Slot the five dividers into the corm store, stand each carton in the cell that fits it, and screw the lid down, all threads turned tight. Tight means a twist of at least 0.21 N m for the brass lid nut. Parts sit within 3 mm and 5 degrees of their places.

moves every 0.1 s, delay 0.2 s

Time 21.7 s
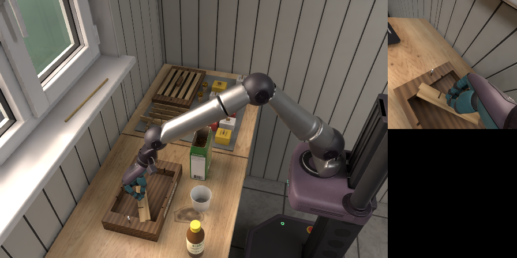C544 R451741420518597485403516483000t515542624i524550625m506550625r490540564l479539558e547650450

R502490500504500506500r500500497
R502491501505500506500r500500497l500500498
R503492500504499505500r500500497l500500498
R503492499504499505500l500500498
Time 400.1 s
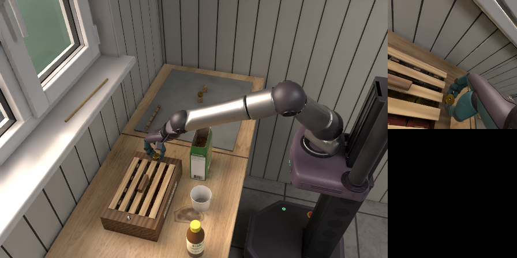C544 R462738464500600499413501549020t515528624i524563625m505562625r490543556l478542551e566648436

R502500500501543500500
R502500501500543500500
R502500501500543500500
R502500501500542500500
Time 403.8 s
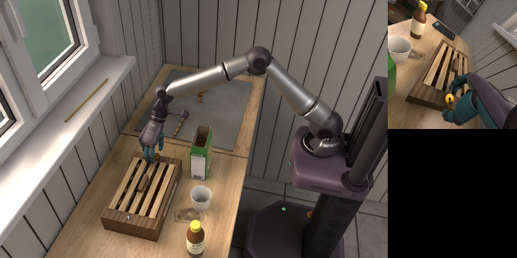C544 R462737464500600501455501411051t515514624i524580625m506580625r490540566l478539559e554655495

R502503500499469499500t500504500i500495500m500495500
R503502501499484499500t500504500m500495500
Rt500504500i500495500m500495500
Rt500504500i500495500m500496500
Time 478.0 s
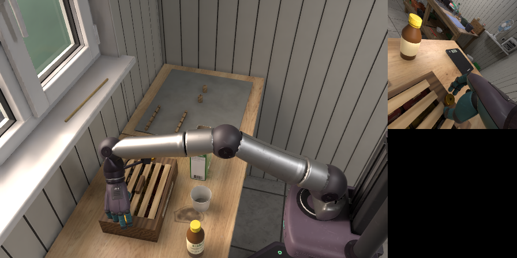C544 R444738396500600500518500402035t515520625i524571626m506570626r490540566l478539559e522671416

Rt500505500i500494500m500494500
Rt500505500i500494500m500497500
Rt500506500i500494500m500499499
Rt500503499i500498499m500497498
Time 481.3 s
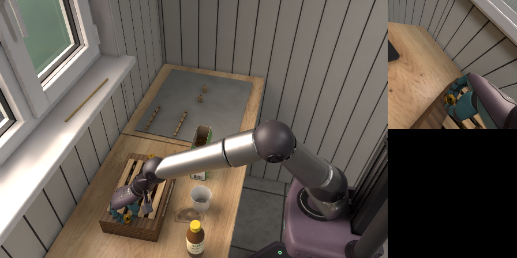C544 R444738395501600499400501497020t515528624i524562625m506563626r490543556l478542551e546642388

R501498500501530500500
R501499500501532500500
R502499500501534500500e502544443
R502498500501538500500
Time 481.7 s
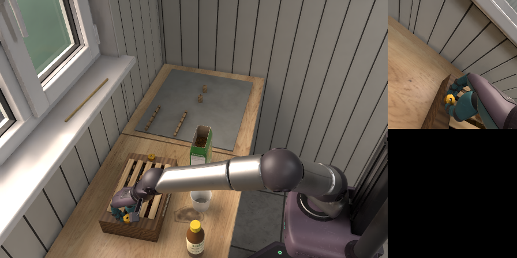C544 R443738396500600499404501526019t515528624i524562625m507563626r490543556l478542551e548648370

R503499500500541500500
R503499500500543500500
R503499501500543500500
R503500501500543500500
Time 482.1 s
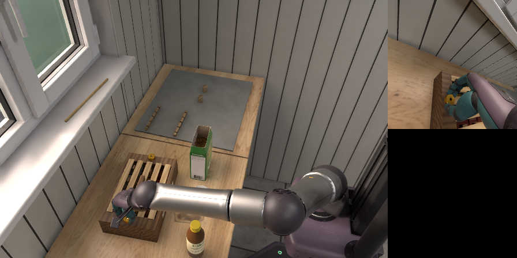C544 R443738396500600500427500568019t515528624i524562625m507564626r490543556l478542551e548662353

R503500501500543500500
R503500501500543499500
R503500501500542499500
R503500501500540499500
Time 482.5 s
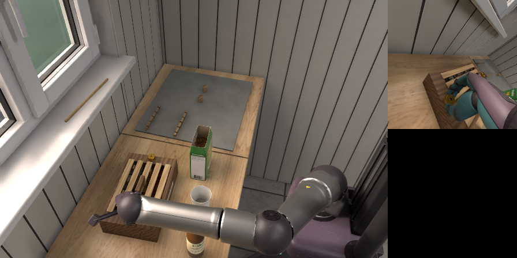C544 R443738396499600500468500595019t515528624i524562625m507564626r490543556l478542551e543677348

R503500501499537499500
R502500501499533499500
R502500501499527499500
R502500501499517500500
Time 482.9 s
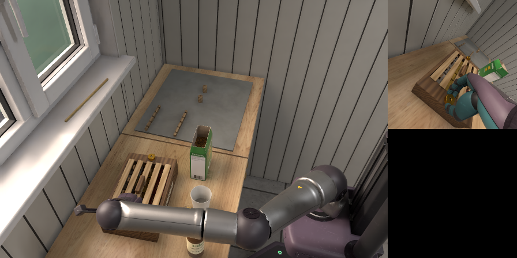C544 R444738396500600501513499599019t515528624i524562625m507564626r490543556l478542551e533686355

hold
hold
hold
R502498500t500510497
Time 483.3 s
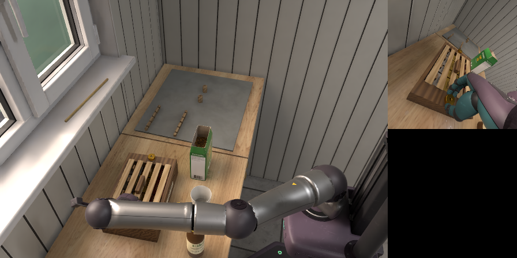C544 R444738396500600501533499595019t515528624i524562625m507563626r490543556l478542551e526689364

R501497500499497499500t500505499i499497499m500496499
R502496500499485500500t500499500i500501500m500501500e512495482
R503496500499470500500t500498500i500503500m500503500e527487464
R503495500499452500500t500496500i500505500m500505500e542476452
R503496501499439500500t499487500i500515499m500514499r500498502l500499501e548465456
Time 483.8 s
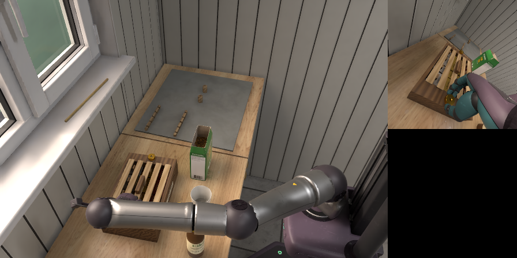C544 R444738396500600500525500597022t516527624i524563626m507564626r490543556l478542551e527689363

R502497501500431501500i500519499m500515499r500499504l501498505
R502498501500428501500t500491500i499514499l500499503
R501497501501429502500i499504500m499504500r500499506l501498505
R500497501501431501500l501499504
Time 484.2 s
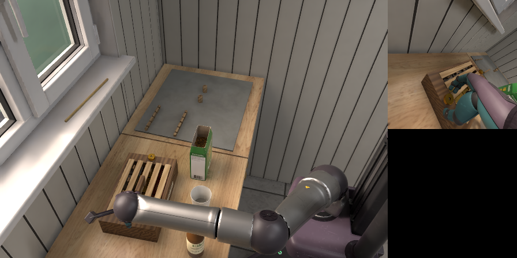C544 R444737395501600498469502595044t515517624i524577625m507576625r490541558l478541552e541678349

R500496501501436502500r500499505
R500496500500440502500r500500502
R500495500500443502500r500500502l500500502
R500495501500444502500e491470592
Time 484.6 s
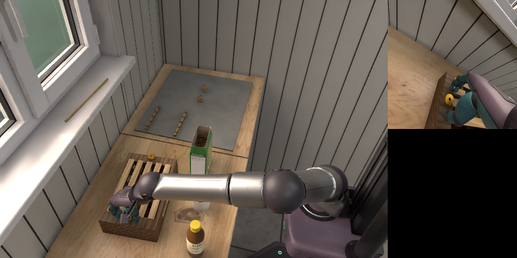C544 R444737396502600499407502536052t515513624i523581625m506580625r490540565l479539558e548654361

R500495502499441502500e486487588
R500496502499436502500e480503580
R501498502498431502500e473518571
R502499502498427502500t500502500i500498500m500498500
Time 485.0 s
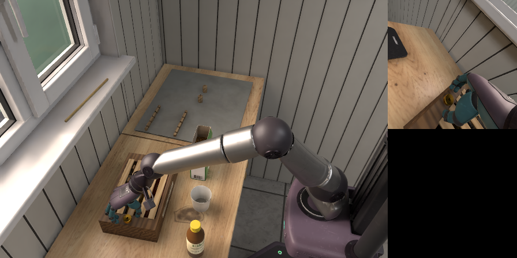C544 R444737396503600501404503472052t515513624i523581625m506580625r490540566l478539560e545642390

R502501502497426502500t500504500l500500499
R502501502498427501500t500501500i500499500m500499500l501500500
R502502502498434501500t500505500i500495500m500495500e456564517
R501503501499443500500
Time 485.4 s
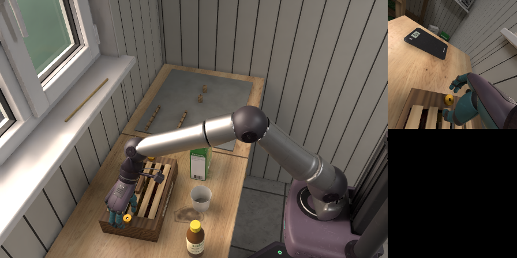C544 R444737396501600501456501410048t515516624i523579625m506579625r490540566l478539559e536650411

R501503500499460500500t500504500m500495500
R501501500499478500500t500504500i500496500m500495500
Ri500496500m500495500
R502499501t500503500i500496500m500495500
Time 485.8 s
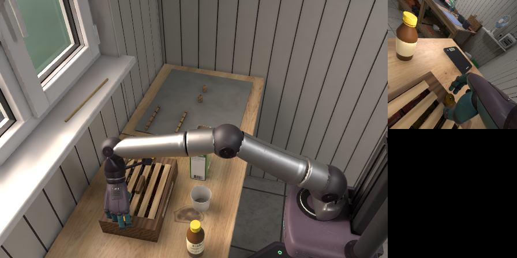C544 R444738396500600500515500401039t515519624i523575625m506574625r490540566l479539560e523670415

Rt500504500i500496500m500495500
Ri500496500m500495500
Rt500504500i500496500m500495500
Rt500504500i500496500m500495500
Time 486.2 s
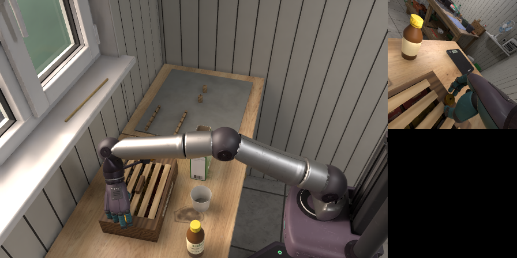C544 R444738396500600500519500402030t515523624i523569625m506567625r490540566l479539560e521673415

Rt500504500i500496500m500495500
Rt500504500i500496500m501500500
Rt499500500i500496500
Rt500504499i500499500m500497499
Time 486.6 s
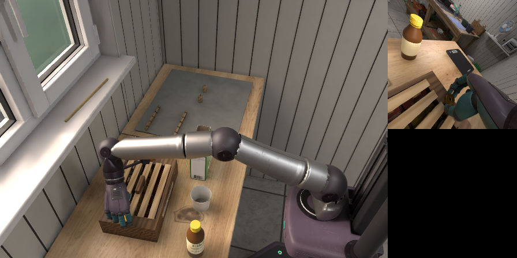C544 R444738396500600500519500402023t515526624i523565625m506563626r490540566l479539560e521673415

Rt500508498i500497499m499493498r500500498l500500498
Rt501510498r500500497l500500497
Ri499496499m500493498
Ri499496499m500494498r500500497l501500497
Rr500500497
Rl501501498
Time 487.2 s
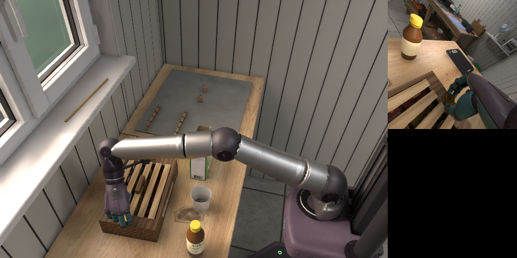C544 R444738396500600500519500402020t516528624i524564625m506562626r490540563l479539557e521673415

Rr500500497l500500498
hold
R502499501500502500500r500501497l500500498
R502499501500510500500
R502499501500519500500
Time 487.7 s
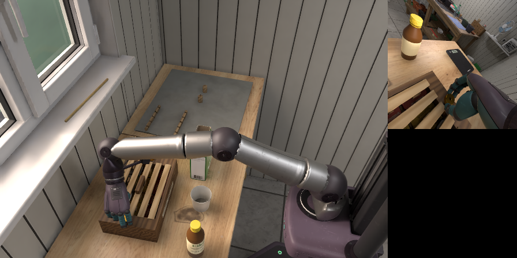C544 R444738396500600500519500402020t516528624i524564625m506562626r490540559l479539554e521673415

R503499501500527500500r500501498l500501499
R503499501500532500500
R503499501500537500500t503510497i499495498m500493497r500501499l500501499
R502499501500540500500t503512497i499494498r500501499l500501499
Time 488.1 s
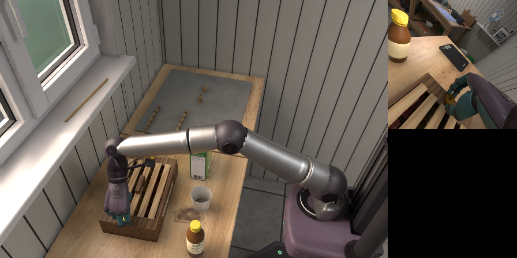C544 R444738396501600500497500400020t514528624i524564625m506562626r490541557l478540552e525666416

R502499501500542501500t504513497m500492497
R502499501500543501500r499501499e525467482
R502499500500543500500
R502499500500543500500t505512497
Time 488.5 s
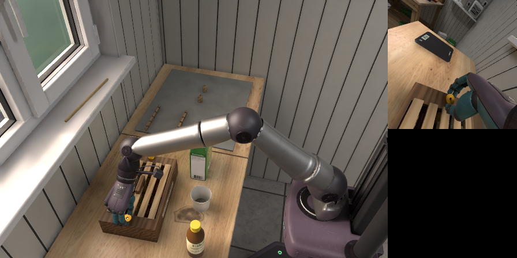C544 R444738396501600500459500409019t513529624i524564625m506562626r490542556l478541551e533654414

R502498500500544500500
R502498500500544500500
R502498500500543500500
R502498499501541500500
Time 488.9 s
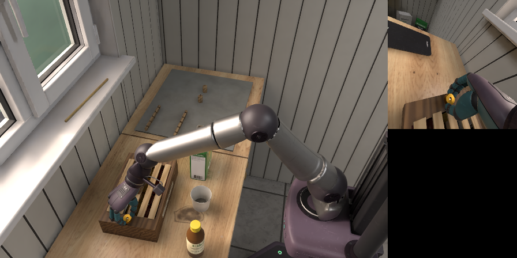C544 R444738396501600500417500444019t515529624i524564625m506562626r489542556l478542551e541644406

R501498499501538500500
R501498499501534500500e509507443
R501498499500531501500
R501498499500530501500
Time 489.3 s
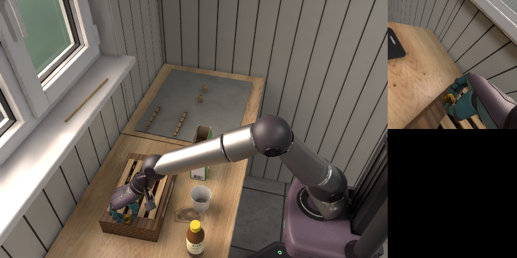C544 R444738396501600500401501488019t515529624i524564625m506562626r489542556l478542551e546641392

R501498499500530501500
R501498498501531500500
R501498498501532500500t505512497r500501500
R501498497501532500500
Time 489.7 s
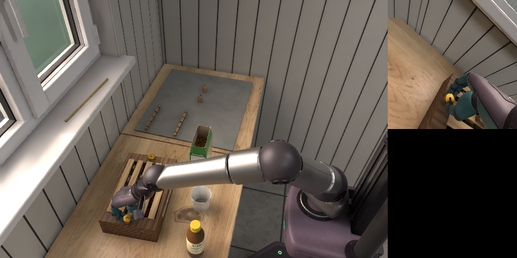C544 R444738396500600499403500522019t514529624i524564625m506562626r489542556l478542551e548646374

R501497497501528500500
R501498497500522500500e500532468
R501498498500517500500t508512497
R501499501500495500500
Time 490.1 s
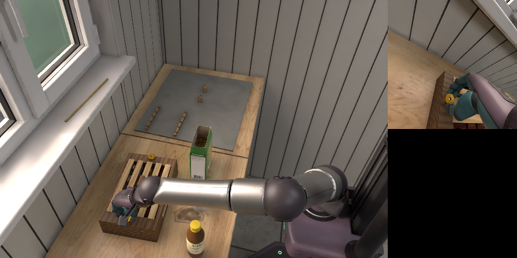C544 R444738396500600500416500554019t513529624i524564625m506562626r490543556l478542551e548657358

hold
hold
hold
hold
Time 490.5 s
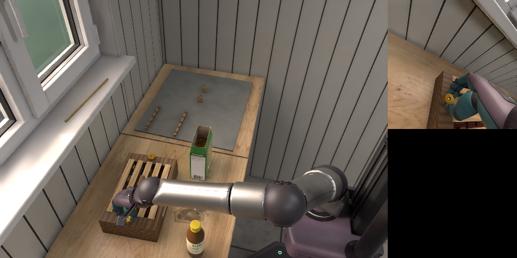C544 R444738396500600500415500553019t515528624i524564625m506561626r490543556l478542551e548659356

R501498499t504507498i499497499m500496498
R501496499499498500500t500501500i500499500m500499500
R501495499499490501500t500498500i500502500m500502500
R501494499499480501500t500496500i500504500m500504500
R502494500500469501500t501491500i500510500m500512499r500499502l500499501
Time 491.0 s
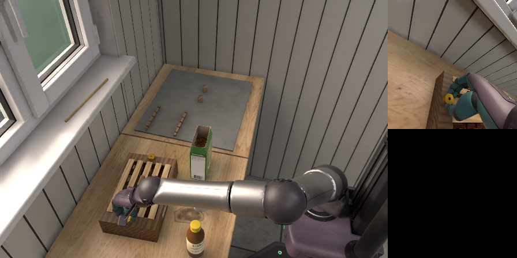C544 R444738396500600500415500552020t515528624i524564625m506561626r490543556l478542551e548658357

R501496500500463500500t501499500i500503500m500504499r500498503l501498502
R501497501500459500500t500492500i500510500m500511500r500498503l501498503
R501500500500459500500t500500499i500501500m500502500r501497504l501499505
R501502501500462501500t500499500i500500501m500501500r500499506
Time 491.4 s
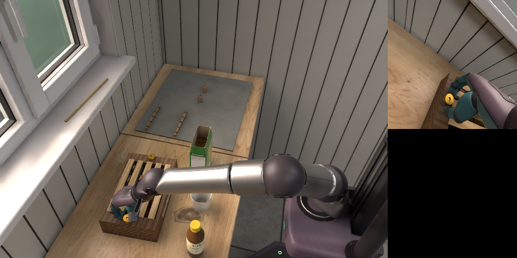C544 R444737396500600500403500525035t515521625i524572625m506571625r490542558l478541552e548647370

R501504500499467501500t500507500i500495500m500495500r500500506l500500505
R501503500499477501500t500505500i500495500m500495500
Rt500505500i500493500m500495500
Rt500504500m500495500r500500501
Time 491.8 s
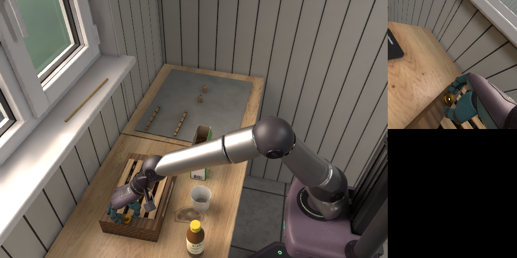C544 R444737396500600501402500481035t515522624i524572626m506572625r490540564l479539557e546641392

Ri500494500m500495500
Rt500499500i500493500m500495500
Ri500494500m500495500
Rt501506499i499497499m500497499
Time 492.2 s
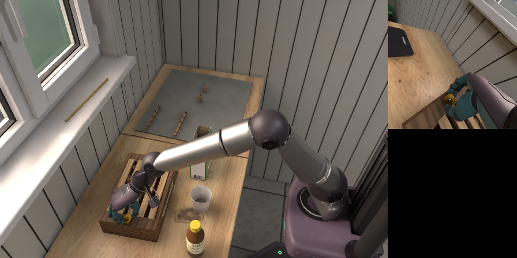C544 R444738396500600500405500470024t515526624i524565626m506566625r490540566l478539559e545641397

Rt502518495i498492496m500493496r500500498l501500498
Rt503529490i497487494m499488494r500500497
Rt503530489i498484494m499486494l501500497
Rm499486494r500500497
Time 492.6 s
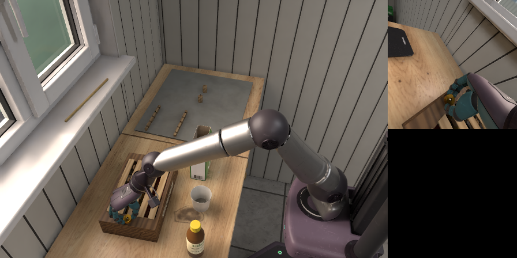C544 R444738396500600500404500470020t515528624i524563625m507563625r490540565l479539558e545641397

Rt503521493i498487496m500490496r500500497l501500498
Rt503520494i498488496l500500498
Rr500500497l500500498
Ri498488496l500500498
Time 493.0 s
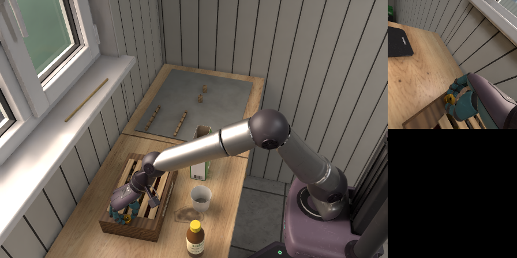C544 R444738396500600500404500471019t514529624i524563625m506563625r490540561l479539555e545641397

hold
R502499501500503500500r500501498l500501498
R501498501500508500500
R501498501500513500500
R501498501500516500500r500501498l500501499
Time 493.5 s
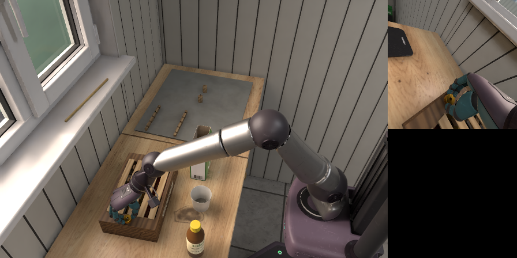C544 R444738396500600500404500472019t514529624i524563625m507563625r490540558l479540553e545641397

R501499501500517500500t505524492i497487496m499489495
R501499501500518500500t506527490i497486495m499487494l500501499
R501499502500518500500t507530488i497485494m499485493r499502499
R502498502500518500500
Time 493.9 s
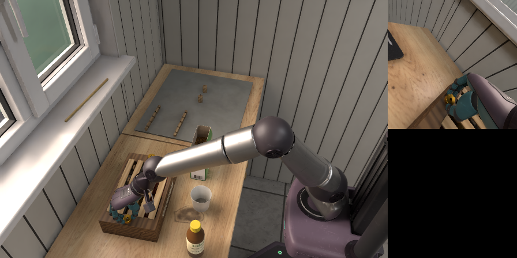C544 R444738395500600499401500489019t512528624i524561625m507563625r490541556l478541551e546641391

R502498503501518500500t506529489i498487495
R502498503501518500500
R502498503501516500500
R502499503500513501500
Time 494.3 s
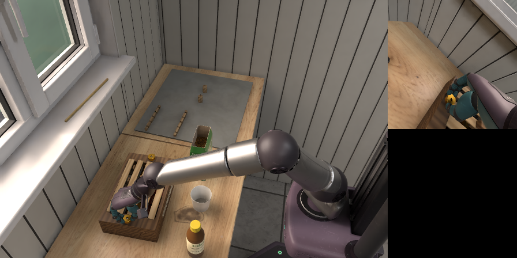C544 R444738395500600499400500509017t513530624i524560625m507564625r490543556l478542551e547643381

R502499504500509500500m498482492
R502499504500508500500
R501499504500507500500t509528489
R502499504501507500500
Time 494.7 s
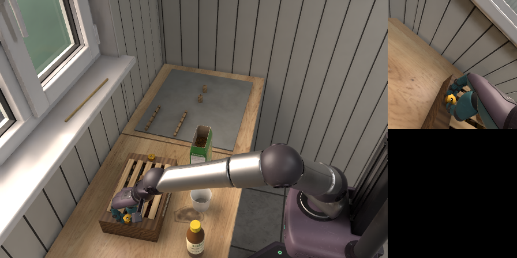C544 R444738395500600499402500522017t512530624i525559625m507565625r490543556l478542551e548646372

R502499504500507500500
R502499504500507500500
R502499504500507500500
R502499504501506500500
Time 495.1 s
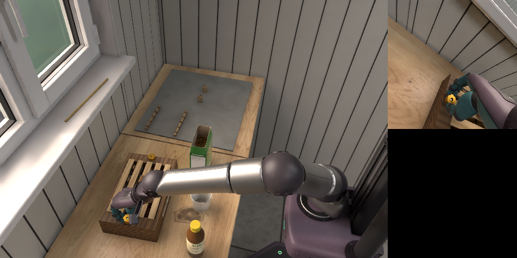C544 R444738395500600499405500530017t513530624i525559625m507565625r490543556l478542551e548648369

R502499504501506499500
R502499504500507499500t510528489i497489496
R501499501500499500500
hold
